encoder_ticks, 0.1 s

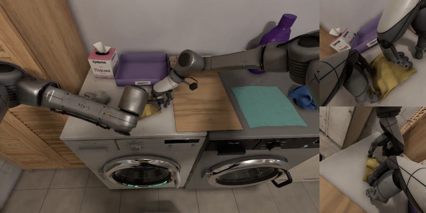R joints 84 41 -102 79 -43 41 108, 600 -13 17, 0 -3 -100, -15 99 -3, 12, tips 16 37 134, 25 65 135, 6 65 135, -11 65 131. L joints 72 44 -95 127 30 -94 123, 573 97 19, 7 2 -100, -95 -30 -8, 33, tips 13 -15 134, 16 -81 135, 7 -47 80, -10 -43 71. Torso joints 702. Base. Head 0 49. Camera 134 0 548, 66 0 -75, 0 -100 0
3001,2513,883,2947,1558,2516,3278,12,16,37,134,25,65,135,6,65,135,-11,65,131,2868,2552,969,3492,2394,974,3447,33,13,-15,134,16,-81,135,7,-47,80,-10,-43,71,702,0,0,2048,2048,2603

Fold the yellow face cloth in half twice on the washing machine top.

3000,2512,883,2945,1559,2517,3277,12,16,36,134,25,65,135,6,64,135,-11,66,131,2865,2551,964,3488,2385,975,3447,14,14,-31,133,17,-68,133,7,-47,76,-10,-43,68,702,0,0,2048,2048,2603
